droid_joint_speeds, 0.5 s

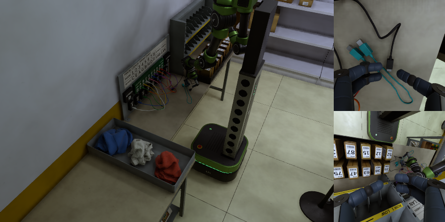R joints 39 -17 143 -1 -108 -138, 299 -323 366, 10 46 -88, -24 87 43, 22, tips 0 -20 130, 12 18 131, -12 19 130. L joints -37 11 56 17 -101 32, 349 -6 39, 4 6 -100, -100 8 -4, 27, tips 0 23 129, 12 -22 130, -12 -22 131. Torso joints 811. Base. Camera -399 1796 1490, 36 -65 -67, -87 -48 1

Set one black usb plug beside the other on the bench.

[0.00, 0.00, 0.00, 0.00, 0.00, 0.00, 0.83, 0.000, 0.000, 0.000, 0.000, 0.000, 0.000, 0.000, 0.000, 0.000, -0.02, 0.20, -0.52, 0.01, 0.31, -0.08, 0.80, 0.000, -0.001, 0.002, 0.000, 0.002, 0.000, 0.000, 0.003, -0.002, 0.000, 0.000, 0.000, 0.000]
